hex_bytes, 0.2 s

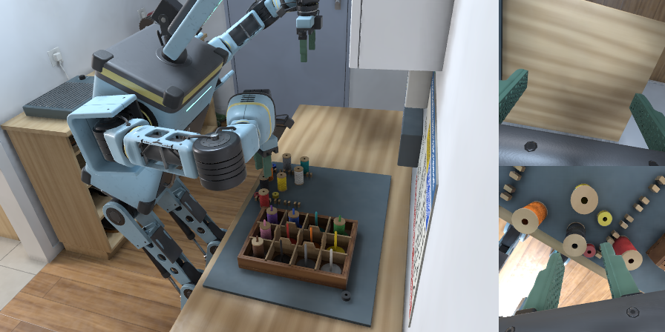R -21 656 978, 0 100 -1, 47 -1 -88, 40. L 152 442 1327, 0 100 0, 33 0 94, 110. Base. Camera 751, -5 55 83, 100 9 0

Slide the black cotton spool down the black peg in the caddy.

8277A7843800800800A1F800800800800800800000800800800
